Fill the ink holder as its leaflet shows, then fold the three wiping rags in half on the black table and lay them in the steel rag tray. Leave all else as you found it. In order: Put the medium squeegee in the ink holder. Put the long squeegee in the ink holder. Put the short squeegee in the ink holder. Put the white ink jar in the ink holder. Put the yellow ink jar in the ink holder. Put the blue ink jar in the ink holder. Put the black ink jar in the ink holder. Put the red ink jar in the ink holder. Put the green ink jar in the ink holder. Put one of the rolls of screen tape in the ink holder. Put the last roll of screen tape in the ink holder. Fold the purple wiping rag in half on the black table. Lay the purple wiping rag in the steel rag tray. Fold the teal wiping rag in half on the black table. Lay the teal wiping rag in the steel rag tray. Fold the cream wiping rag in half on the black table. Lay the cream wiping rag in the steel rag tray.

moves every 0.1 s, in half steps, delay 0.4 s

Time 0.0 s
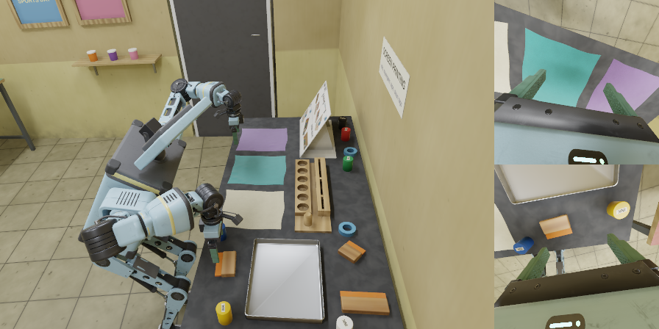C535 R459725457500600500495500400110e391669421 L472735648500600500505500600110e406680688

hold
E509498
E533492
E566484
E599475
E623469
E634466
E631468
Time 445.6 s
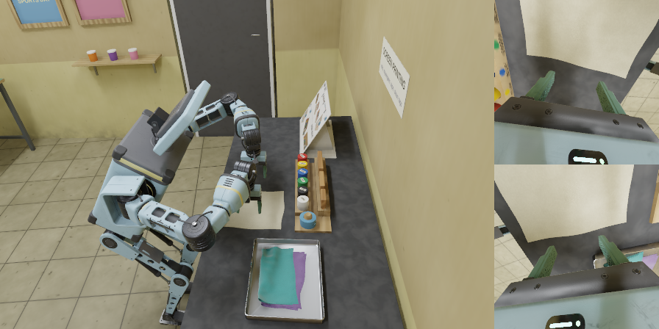C535 R484753528500600500599500486080e445713463 L493754587500600500401500514080e470693661

R491538507502498500500 L492538489
R494532503 L493532493
R496530501 L495528497
R498524502 L498524500500498500500
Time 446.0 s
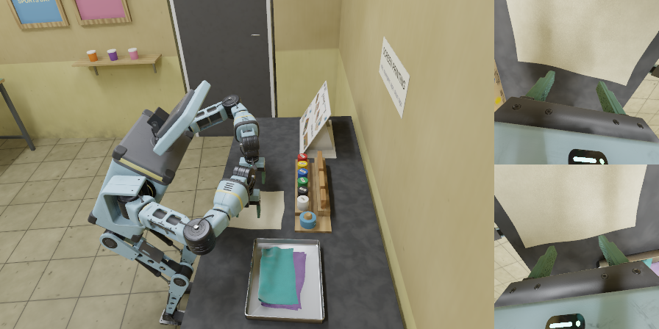C535 R482761529500600500599500486080e445717463 L490761584500600500401500514080e471696659

R500520502 L500518500
R500514500 L502512500
R500508498 L502508500
L500504500
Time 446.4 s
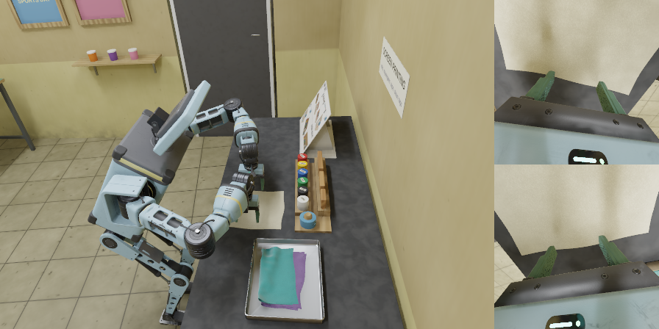C535 R481768530500600501599500487080e444722463 L489768583500600500401500514080e473700657

hold
hold
hold
R500502500 L500502500
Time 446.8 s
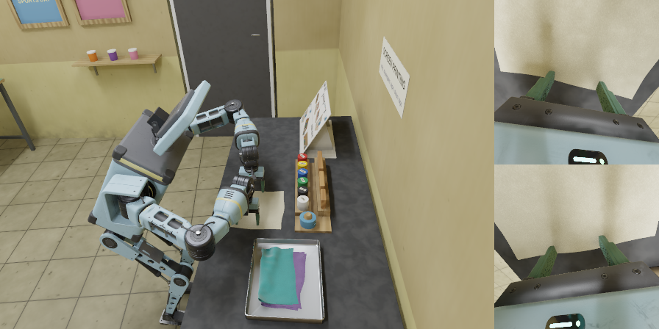C535 R481772530500600501599500487080e444723463 L489772583500600501401500513080e473701657

R500504500 L500506500
R500506500 L500508502
R500508500 L500508502
R500508498 L500510502
R500508498 L500510500
R500508500 L500508500
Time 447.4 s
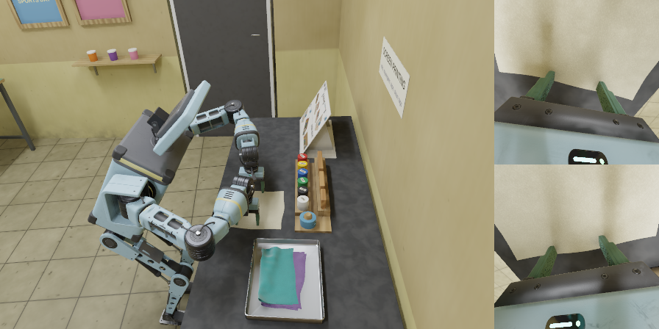C535 R481773530500600501599500487080e444724463 L489773583500600500401500513080e473702657

R500508502 L500506500
R500508502 L500508500
hold
R500508500500500500500
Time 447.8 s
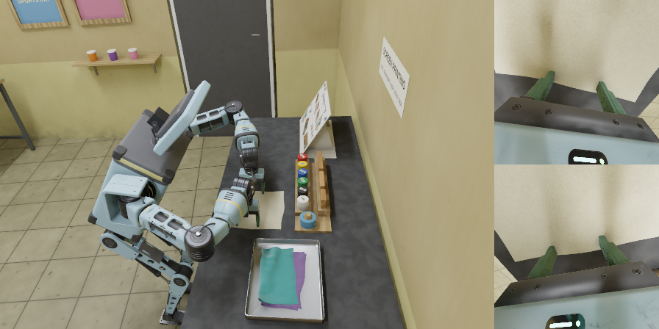C535 R481775530500600501599500486080e443725462 L489775583500600500401500513080e473703657

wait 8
R500506502
R500506502500500500494 L500508500500500500495
R500508500
hold
hold
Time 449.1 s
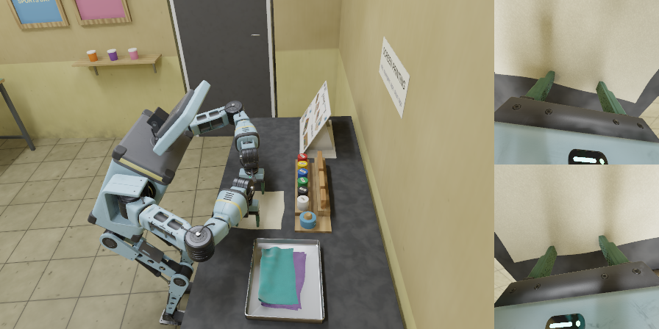C535 R481775530500600500599500486080e443725462 L489775583500600500401500513080e473703657

R502508500500500500495 L500508500500500500494
hold
R502506500500500500497
hold
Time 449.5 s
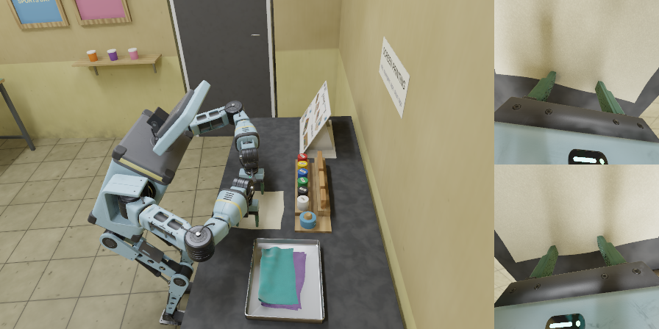C535 R481775530500600500599500487075e443725462 L489775583500600500401500513076e473703657

R500508500500500500496 L502508500500500500494
hold
R500508500500500500497
hold
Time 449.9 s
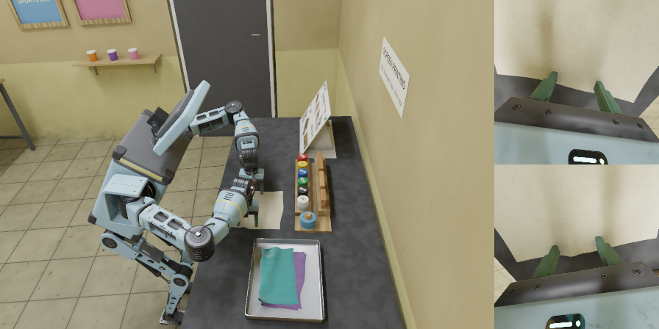C535 R481775530500600500599500487068e443725463 L489775583500600500401500513070e473703657

R502508500500500500496 L500508502500500500494
hold
hold
hold
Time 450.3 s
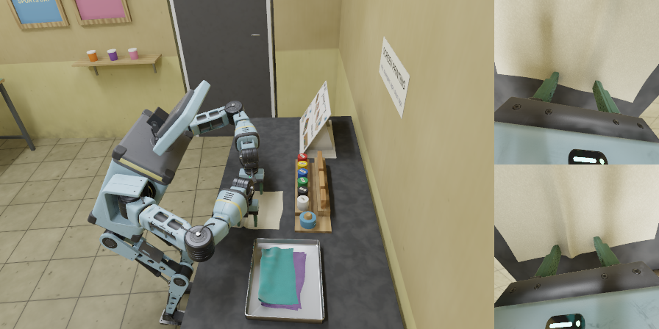C535 R481775530500600500599500487063e443725463 L489775583500600500401500513065e473703657

R502506500500500500494 L502508500500500500494
hold
R502508500
hold
R502508500500500500494 L502508502500500500494
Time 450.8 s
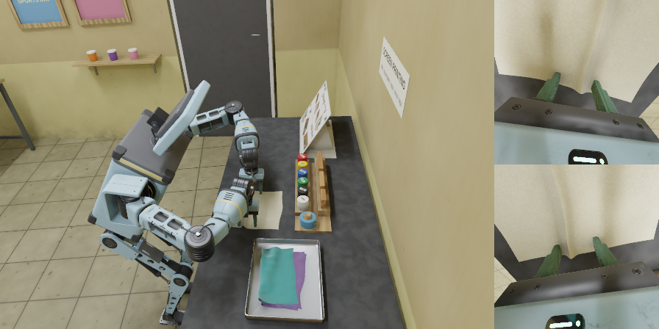C535 R481775530500600500599500487055e443725463 L489775583500600500401500513055e473703657

hold
hold
hold
R502508500500500500493 L500508502500500500494
hold
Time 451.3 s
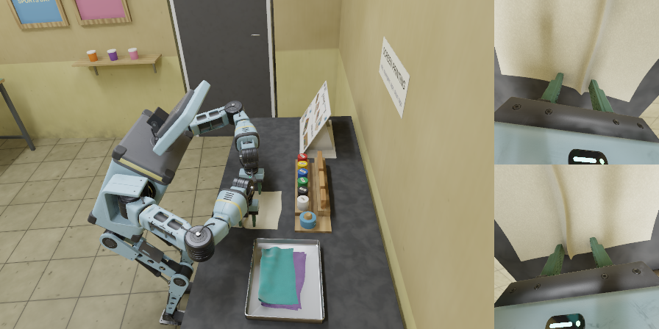C535 R481775530500600500599500487049e443725463 L489775583500600500401500513049e473703657

hold
R502506500
R502506500500500500494 L502508500500500500494
R502508500
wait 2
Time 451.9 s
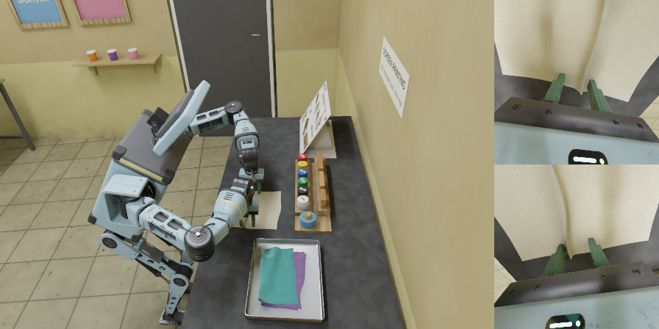C535 R481775530500600501599500487043e443725463 L489775583500600500401500513044e473703657

R500508500500500500494 L502508502500500500494
hold
hold
hold
R502508500500500500494 L502508500500500500493
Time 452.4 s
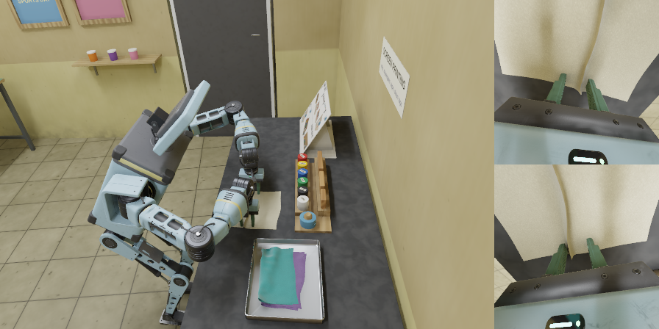C535 R481775530500600500599500487033e443725463 L489775583500600500401500513034e473703657

hold
hold
hold
R502506500500500500494 L500508500500500500494
hold
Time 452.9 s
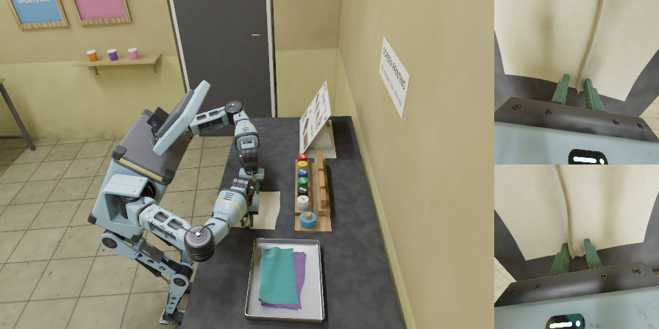C535 R481775530500600501599500487028e443725463 L489775583500600500401500513028e473703657

R502508500
hold
R502508498500500500494 L502508502500500500494
hold
hold
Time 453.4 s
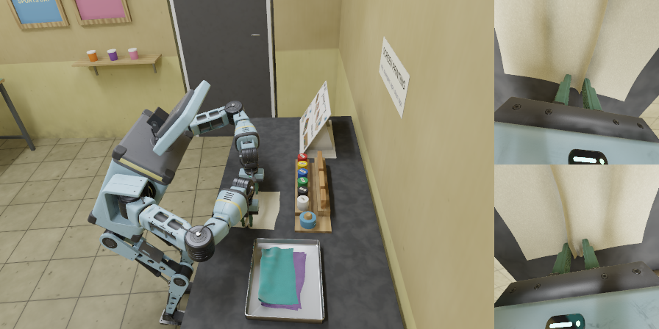C535 R481775530500600501599500487022e443725463 L489775583500600500401500513022e473703657

hold
R502508498498502500493 L502508502500500502494
hold
hold
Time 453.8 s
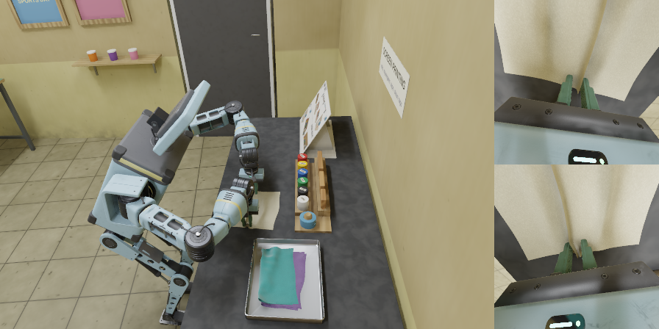C535 R481775530500600501599500487018e443725463 L489775583500600500401500513017e473703657

R502508498500500500500
R502508498500500500496 L500508500502500500495
L500508500502500500504
R502508498500500500497 L502510502500500500506
L502508502
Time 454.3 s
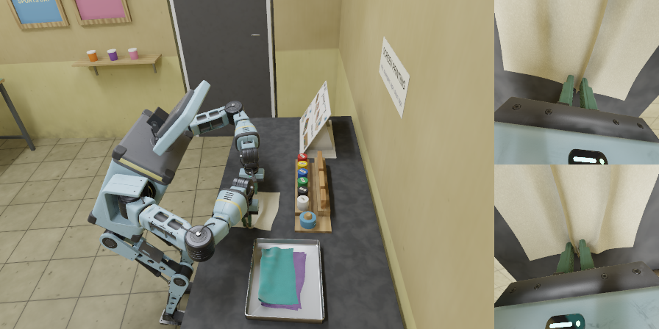C535 R481775530500600500599500486012e444725463 L489775583500600500401500513013e473703657

R502508498500500500504
R502502500 L502502500
hold
hold
